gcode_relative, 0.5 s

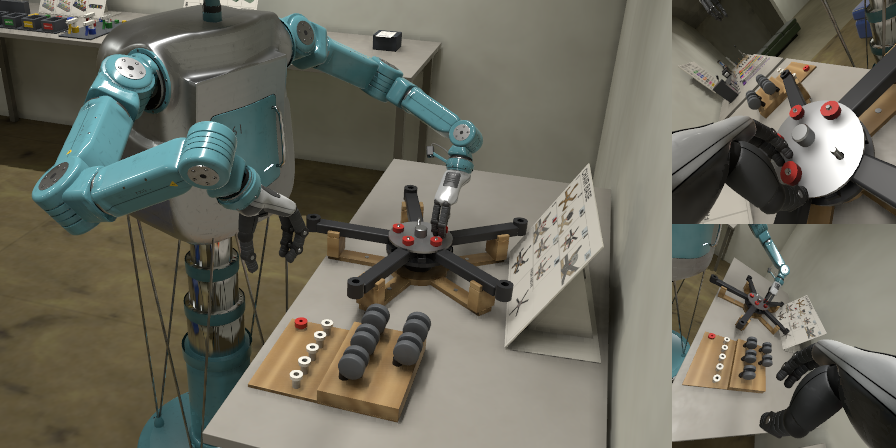R 473 -345 369, 0 0 -100, 26 97 0, 46, tips 15 16 125, 23 77 125, 6 77 126. L 409 363 108, 0 0 -100, -25 97 0, 40, tips 17 -18 124, 24 -72 125, 6 -72 125. Base. Camera 1126 -1110 941, -51 73 -46, 81 58 2

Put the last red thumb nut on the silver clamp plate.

T2 G91 G1 X0.6 Y-4.1 Z27.8 A0.0 B0.0 C0.0 S36.4
T2 M100 (thumb) -0.7 -1.0 0.2
M100 (base) 0.3 0.0 0.0
